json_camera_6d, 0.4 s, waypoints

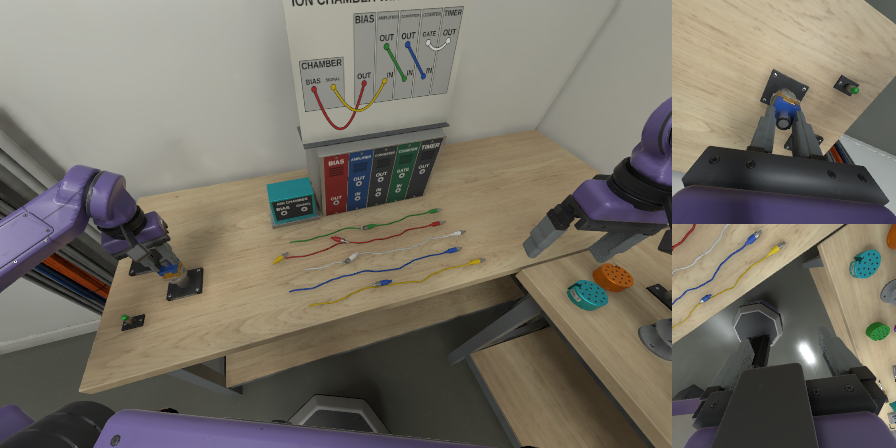R 367 40 403, 0 64 77, 100 6 -5, 94. L -389 84 570, 1 64 77, -86 39 -32, 26. Base. Camera 605, 0 -64 -77
{"right": {"position": [0.367, 0.040, 0.403], "rotation": [0.080, -0.766, 0.637, 0.997, 0.061, -0.052], "gripper": 0.094}, "left": {"position": [-0.389, 0.084, 0.570], "rotation": [0.509, 0.659, -0.554, -0.861, 0.394, -0.323], "gripper": 0.026}, "base": [0.000, 0.000, 0.000]}

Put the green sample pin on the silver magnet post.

{"right": {"position": [0.367, 0.040, 0.403], "rotation": [0.080, -0.766, 0.637, 0.997, 0.061, -0.052], "gripper": 0.094}, "left": {"position": [-0.388, 0.076, 0.561], "rotation": [0.509, 0.660, -0.553, -0.861, 0.392, -0.324], "gripper": 0.023}, "base": [0.000, 0.000, 0.000]}
